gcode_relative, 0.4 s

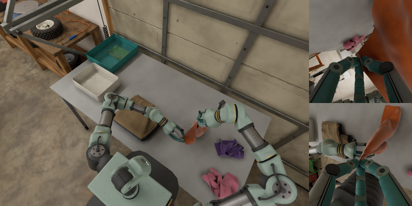R 485 -69 1163, 8 46 -88, -40 -80 -45, 0, tips 0 -12 148, 6 3 149, -3 3 149. L 444 -28 933, 0 -93 -38, 100 1 0, 0, tips 0 9 148, 6 -5 148, -3 -5 147. Base. Camera 3 -133 1959, 45 33 -83, 59 -81 0

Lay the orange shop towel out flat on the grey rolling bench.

T1 G91 G1 X2.5 Y-2.7 Z1.8 A1.3 B1.1 C-2.6 S2.5
T2 G91 G1 X3.3 Y10.9 Z6.3 A2.9 B-1.1 C0.4 S0.0
